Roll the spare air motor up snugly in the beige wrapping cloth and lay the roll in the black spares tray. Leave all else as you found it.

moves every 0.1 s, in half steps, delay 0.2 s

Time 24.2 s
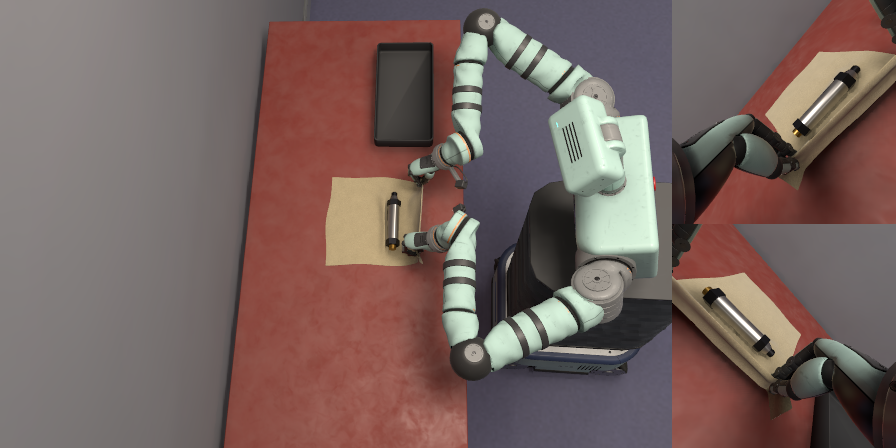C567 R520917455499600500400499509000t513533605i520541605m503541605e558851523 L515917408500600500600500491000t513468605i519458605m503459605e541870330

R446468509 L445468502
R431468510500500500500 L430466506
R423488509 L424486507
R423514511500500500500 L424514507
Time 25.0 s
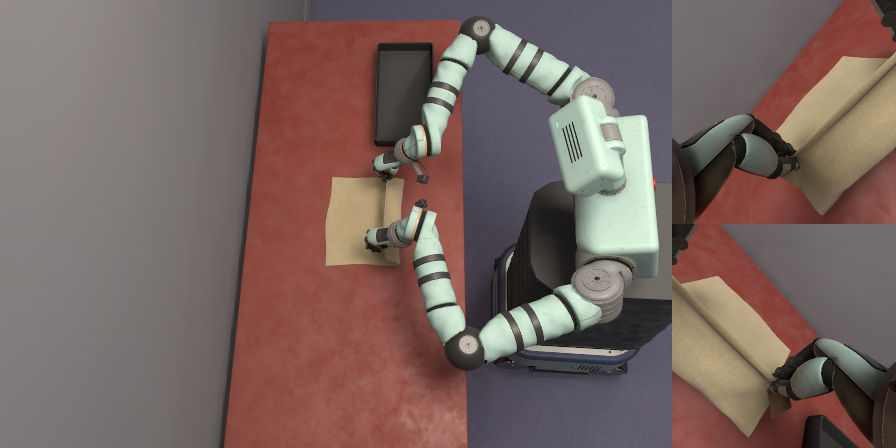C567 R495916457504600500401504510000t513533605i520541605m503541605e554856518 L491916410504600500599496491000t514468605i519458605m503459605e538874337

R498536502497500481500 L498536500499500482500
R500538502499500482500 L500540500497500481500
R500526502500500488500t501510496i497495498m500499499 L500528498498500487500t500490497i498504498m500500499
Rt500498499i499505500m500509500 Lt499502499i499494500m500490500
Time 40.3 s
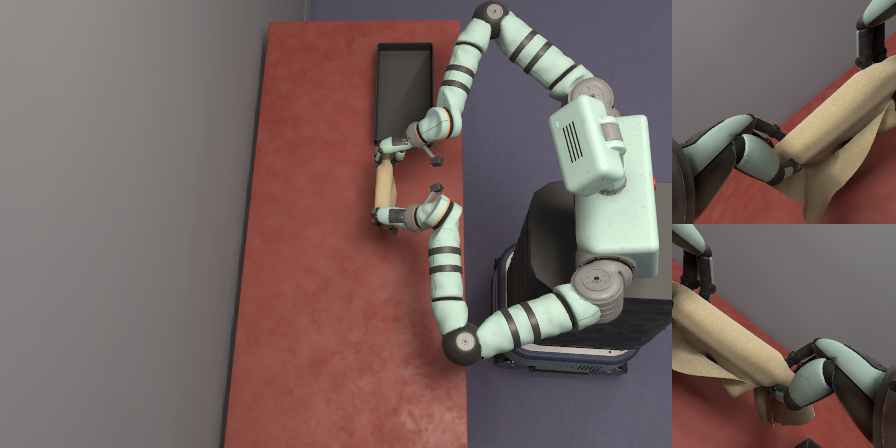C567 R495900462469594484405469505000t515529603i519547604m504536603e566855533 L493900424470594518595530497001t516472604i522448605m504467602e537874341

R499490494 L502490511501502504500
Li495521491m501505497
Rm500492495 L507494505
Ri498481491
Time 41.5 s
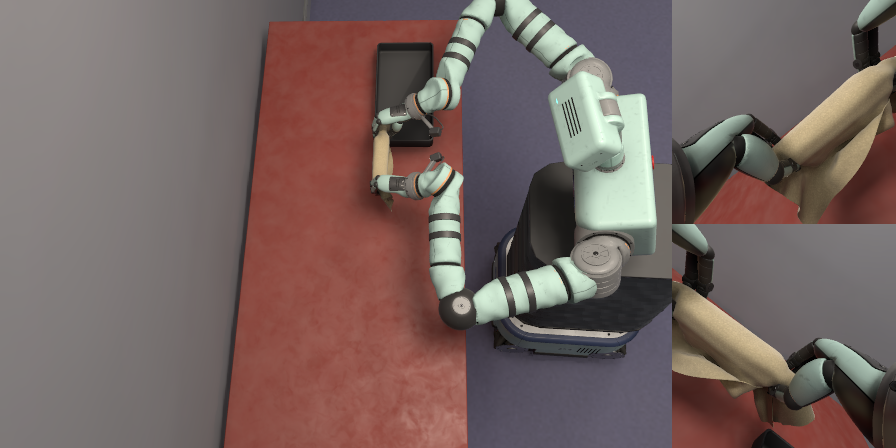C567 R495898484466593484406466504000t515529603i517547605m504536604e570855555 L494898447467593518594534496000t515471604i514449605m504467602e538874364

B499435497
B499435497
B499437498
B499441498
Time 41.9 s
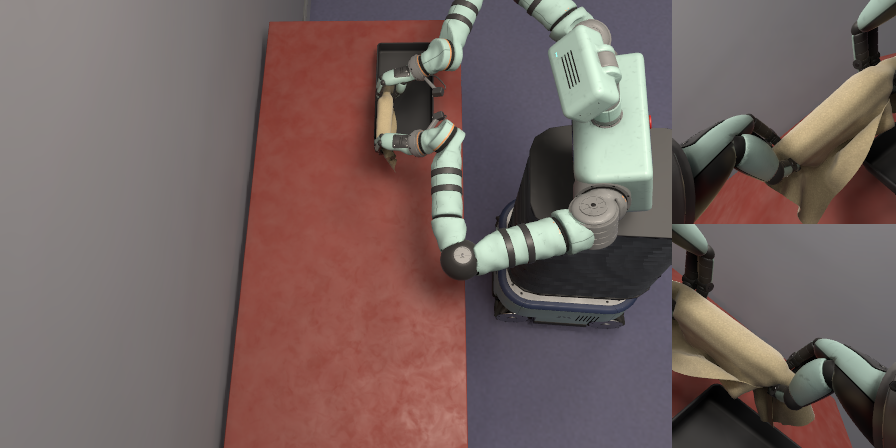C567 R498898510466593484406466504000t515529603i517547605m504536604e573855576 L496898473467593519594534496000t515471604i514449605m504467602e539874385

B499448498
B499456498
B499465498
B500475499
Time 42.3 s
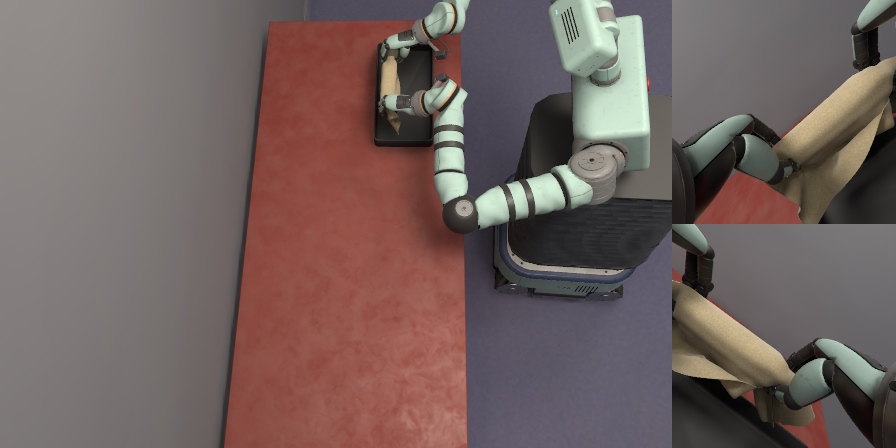C567 R501898538466593484406466505000t515529603i517547605m504536604e577855607 L500898501467593519594534495000t515471604i514449605m504467602e542874416

B500486500
hold
hold
hold
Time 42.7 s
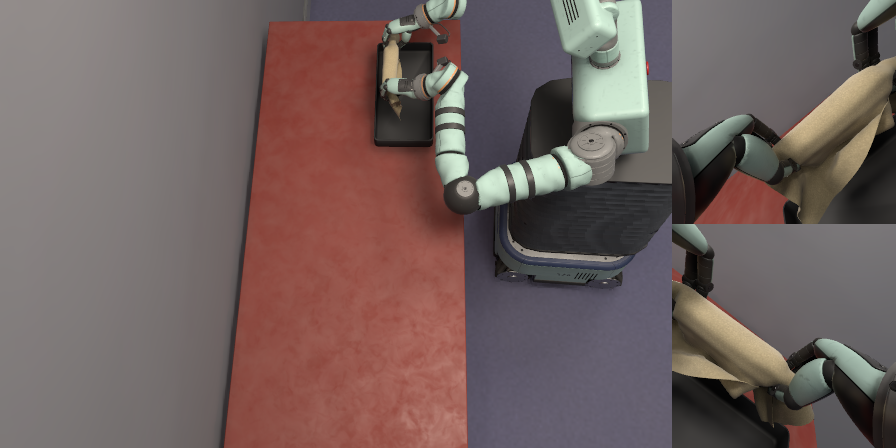C567 R502898546466593484406466505000t515529603i517546605m504536604e578855614 L500898508467593519594534495000t515471604i514449605m504467602e543874423

hold
hold
hold
hold
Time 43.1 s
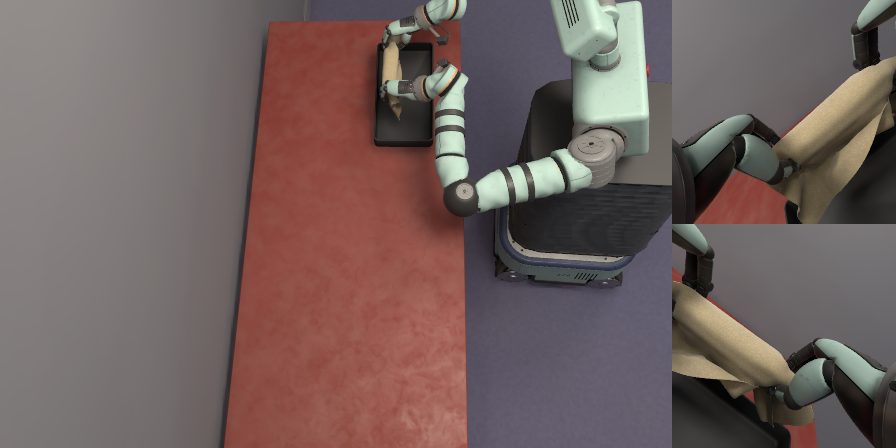C567 R502898545466593484406466505000t515529603i517546605m504536604e578855614 L500898507467593519594534495000t515471604i514449605m504467602e543874423

hold
R503522492 L501520504
R505550493 L503548507
R510566492 L509564508
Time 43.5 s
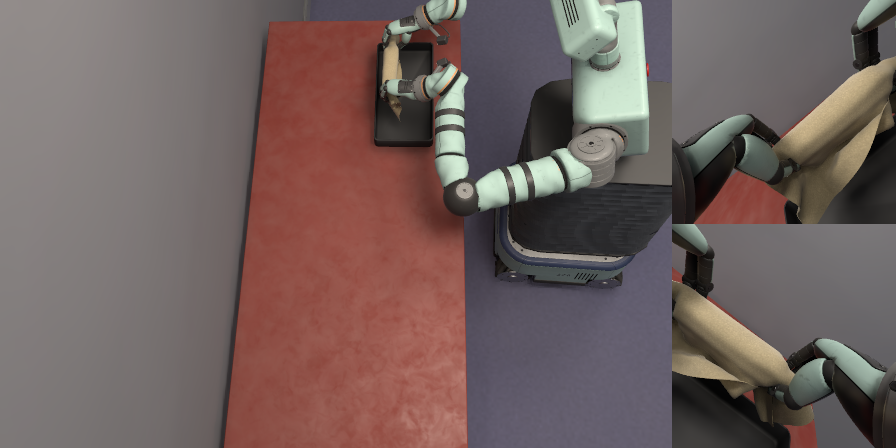C567 R502900545466593485406466505000t515529603i517546605m504536604e578856614 L500900508467593519594534495000t515471604i514449605m504467602e543875424

R520568489500498498500 L521564508502498498500
R539552489501498496500 L537550507503498496500
R555536488499500494500 L552534505501500494500m501505497e503522507
R559528486499500494500 L560526505501500494500e501516506
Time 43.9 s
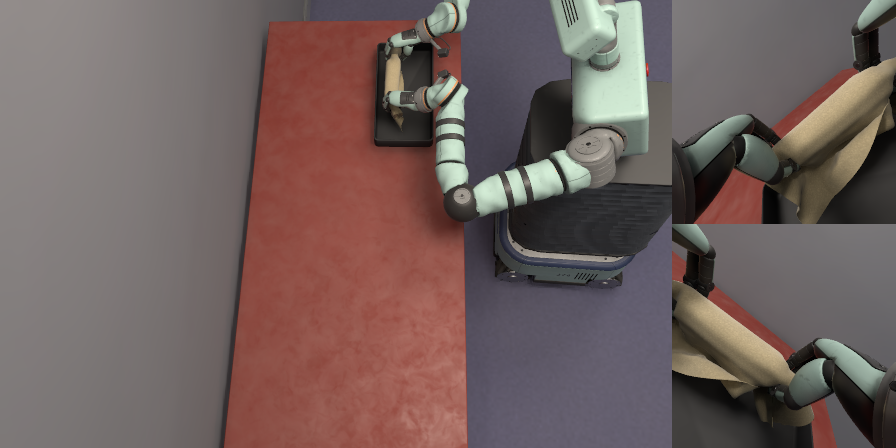C567 R504913545467593485406467505000t515529603i517546605m504536604e577863615 L503913508468593519594533496000t514471604i514449605m504467602e544882423

R559528486501498492500e502508502 L558524504501498494500
R551530487500498488500e498504500 L548526505500498488500
R541528487499498482500 L538526505499500482500
R522522490499498469500 L521520506499500471500
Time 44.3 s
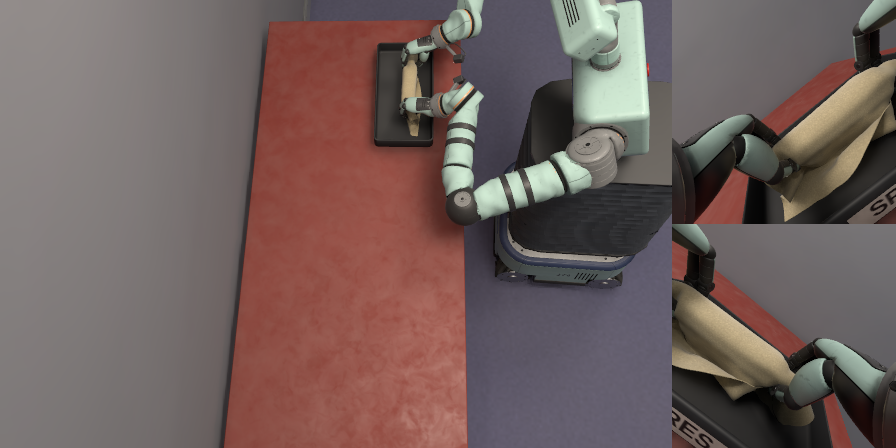C567 R517921544472595484404472505000t515529603i517546605m504536604e579866617 L515921507474595519596527495000t514471604i514449605m504467602e545887423

R504512491499500461500 L503510507498500463500
R492504490498500457500 L491502506498498457500
R488500490498498455500 L485498505498498455500
R487498492498498457500 L487496506499500459500
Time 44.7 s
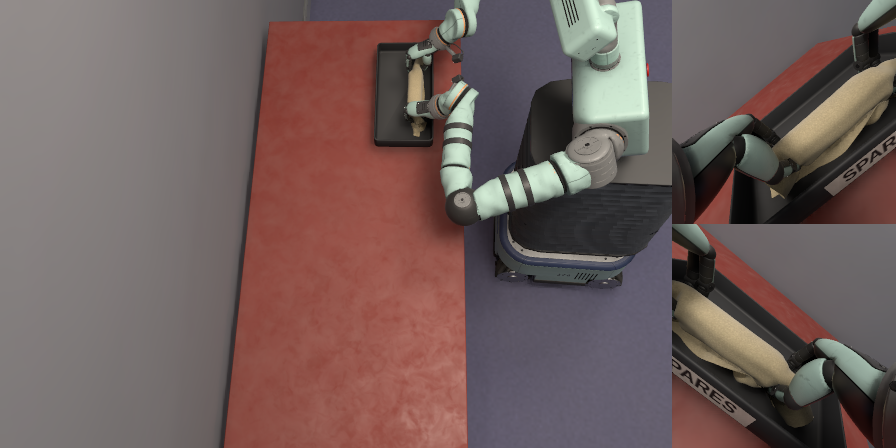C567 R519925544497598483400498506000t515529603i517546605m504536604e577863615 L517925507500598517600501495000t514471604i513449605m504467602e544886424

R490496490498500463500 L489496506500500465500
R496494489500498480500 L493492507500498480500
R502494490499498494500 L501492506
L505492507500500498500
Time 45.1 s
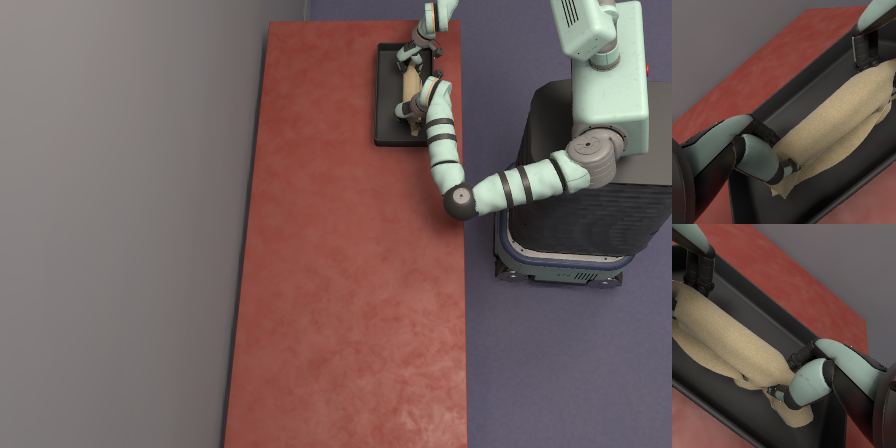C567 R517926544522596482403523505000t515529603i517546605m504536604e573860611 L515926507524596516597477495000t514470604i513449605m504467602e543884426

hold
hold
Rt502526488m501492495 Lt502473488i503520492m501504498
Rt500516494i500491496m500503499 Lt500483494i503512496m500494502
Rt498493501i501511501m499523503 Lt499506501i502493501m498474505
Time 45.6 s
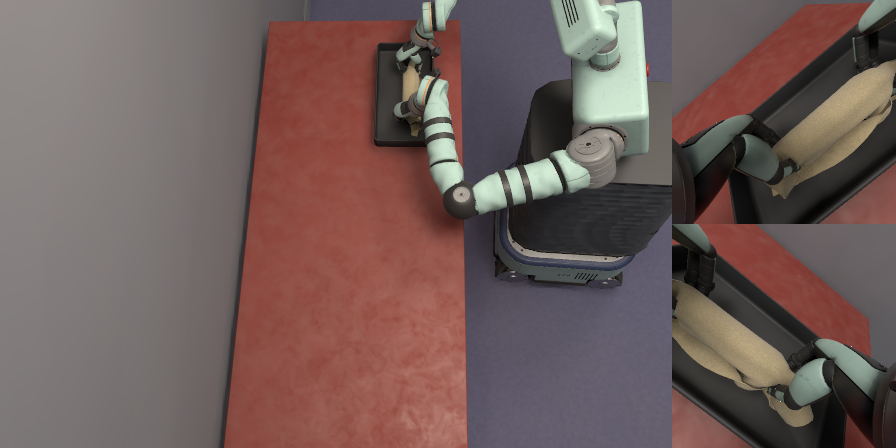C567 R517926545522596481403524505000t515529603i517546605m504536604e573860611 L515925508525595516597476495000t514470604i514449605m504467602e543884426

Rt498477502i501525501m500531503 Lt498523501i500483500m499464503
Rt500474502i501525500m500532501 Lt499528501i501481500m500471501
Rt501477499i501521498 Lt500523499i502480499m501486499
Rt501490499i500508499m500516499 Lt500509499i501489499m501491499
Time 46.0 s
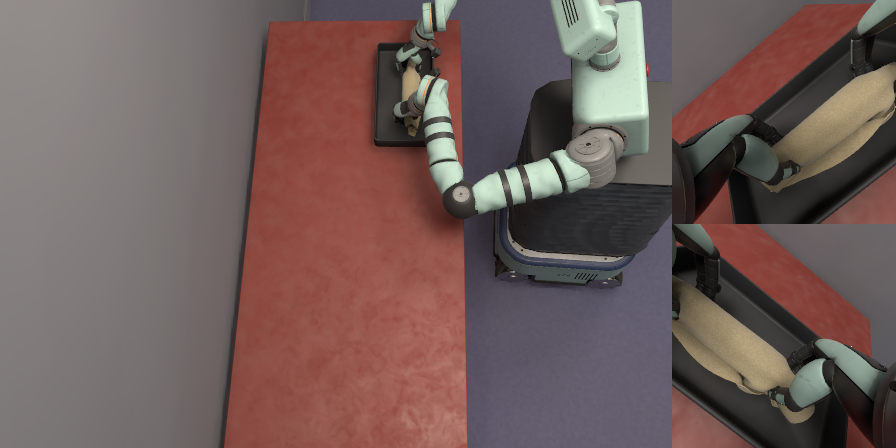C567 R517926543522596481403524505032t512517605i517564606m503558606e573860610 L515925508525595517597476495030t513482605i517438606m502439607e543883426

Rt500499499i500501500m500512499 Lt500501499i500497499
R502498500i500497501m500510499 L500496498500500502500i500502500
R504486499501500508500 L504484499500500510500t500499500m500497500
R506470499502500521500t500501500i500499500m500503501 L506468499502500521500
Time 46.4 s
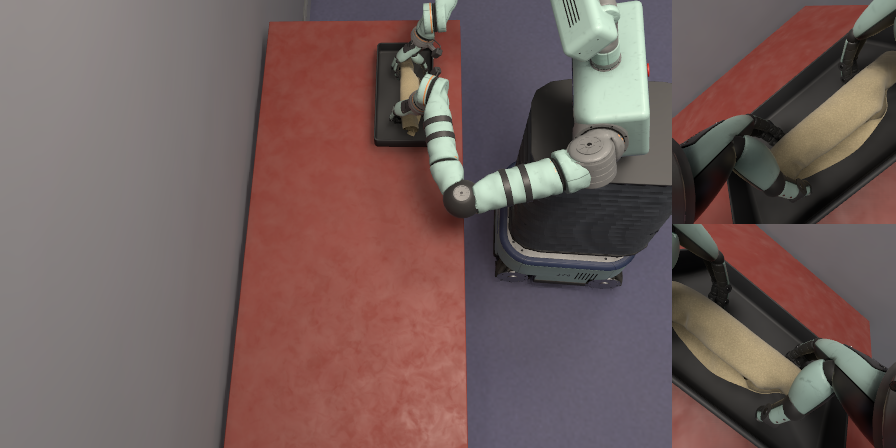C567 R517925543522596482403523505059t513503604i518576605m504572604e573860610 L515925508525595517597476495057t513496604i518424605m504429605e543884427

R511452498501500529500i500498500m500497501 L510452500503500529500i500501500m499500500
R513442498501500531500t500503500i500498500 L513442498502500533500t500497500i500503500m500503500
R514448499502500523500i500497500m500495500 L514448499500500522500t500495500m500501500
R514460499i500497500m500495500 L514458499500500510500t501489500i500507500m500503500
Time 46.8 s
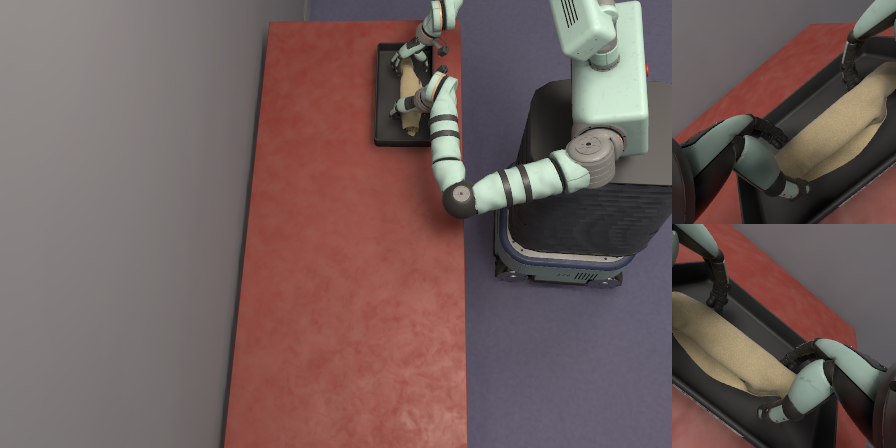C567 R518918543506598482400507505058t513505604i518574605m504577605e577857614 L516918508508598518600493495056t513495604i518427605m503426605e543879424

R509476497500500502500t500504500i500498500m500499500 L509476497t500497500i500502500m500501500
Rt500510500i500495500m500498500 L502490498t500502500i500499500m500501500
Rt500502500i500499500m500499500 Li500498500
Rt500498500i500501500m500498500
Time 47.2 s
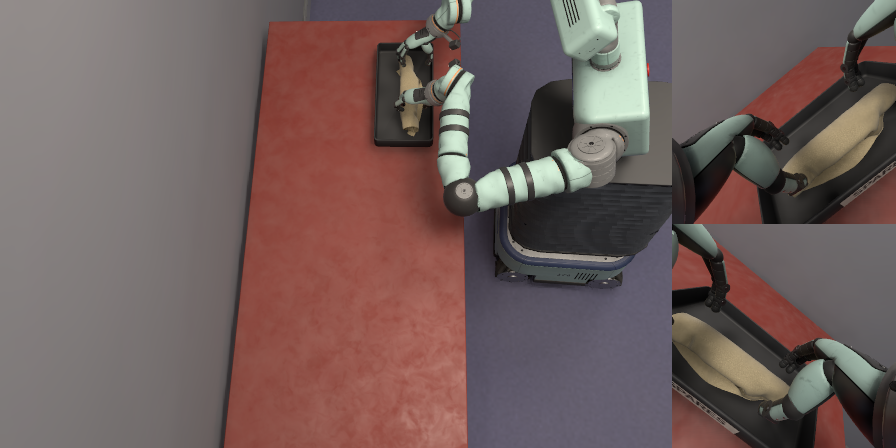C567 R520911543499598483400500505050t513509604i518571605m504573605e579854615 L517911508500598518600501495045t513488604i518431605m503429605e543876424

R504492501t500494500i500503500m499500500 L504492499t500503500i500498500m500499500
R508472503t500494500i500504500m500501500 L509474496t500503500i500497500m500498500
R513450508t500497500i500502500e516468503 L514452492i500498500
R525432521t500496500i500503500m500503500e534462514 L524432478t500503500i500497500m500497500e502480498
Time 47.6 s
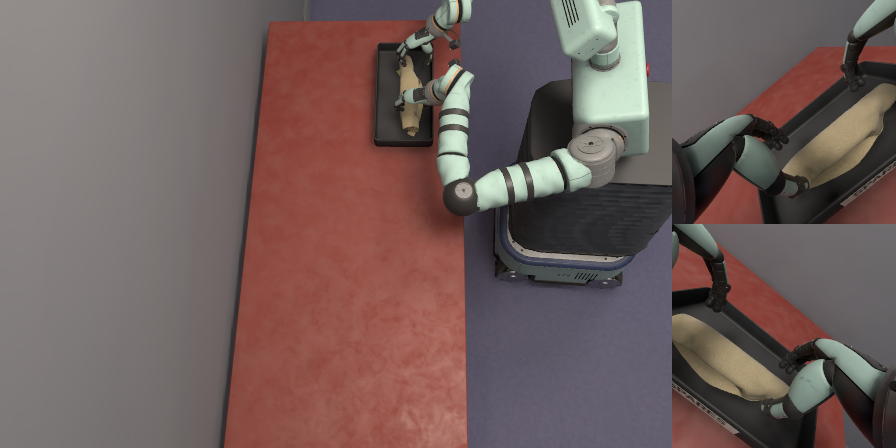C567 R520910543499598483400500505050t513509604i518571605m503572605e580853615 L518910508501598518600500495051t513493604i518429605m503428605e543874424

R535424533 L533424461e511448472
R536434535 L534436457
R531450532 L527450464
R517474517 L514474478
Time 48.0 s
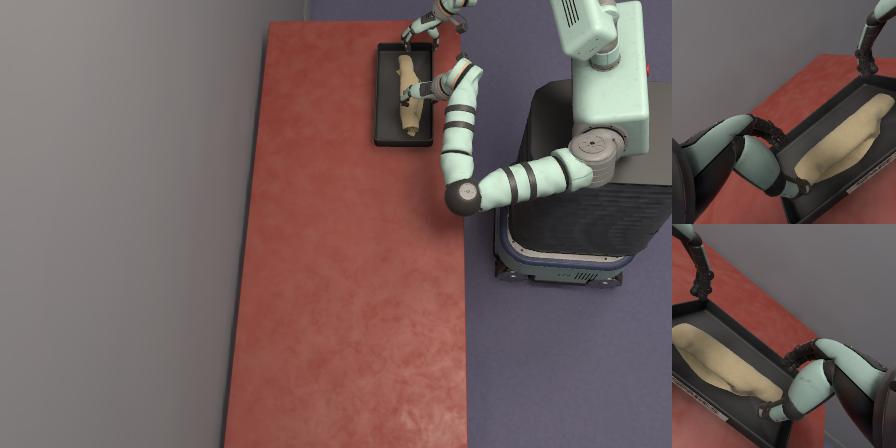C567 R524898548499598482400500505056t512505604i518574605m504574605e587847618 L522898504500598518600501495057t513495604i518426605m503426605e544867420

R505490505
R500498500 L500498498
hold
hold
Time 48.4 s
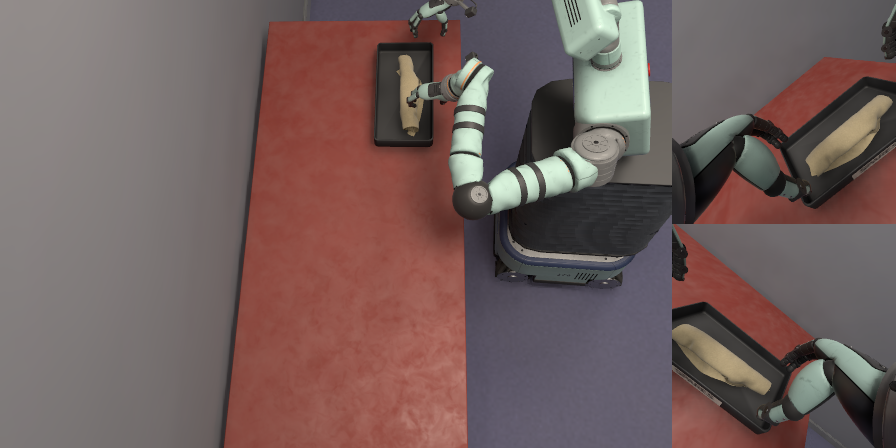C567 R528892552499598483400500505058t512504604i518574605m503575605e593844622 L525892499501598518600500495058t513496604i518425605m503425605e546861416

hold
hold
L502496498
R502498498
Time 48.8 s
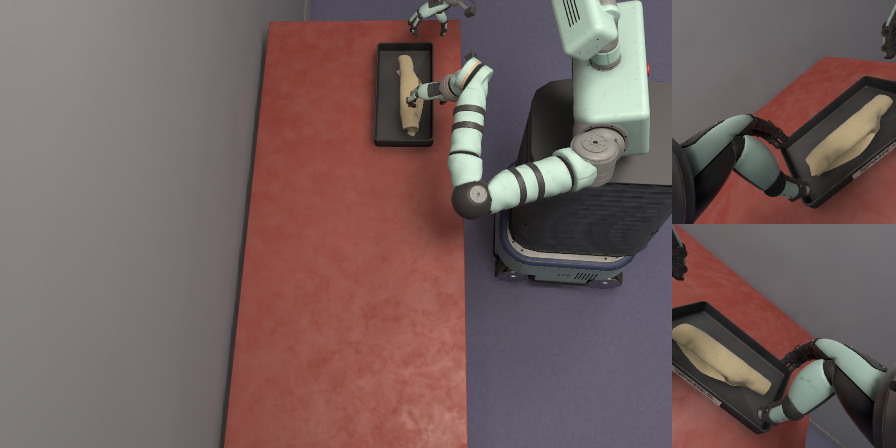C567 R528892552499598483400500505058t512504604i518574605m503575605e594844622 L526892499501598518600500495058t513496604i518425605m503425605e546861416

R504496499
hold
hold
L502498498
hold
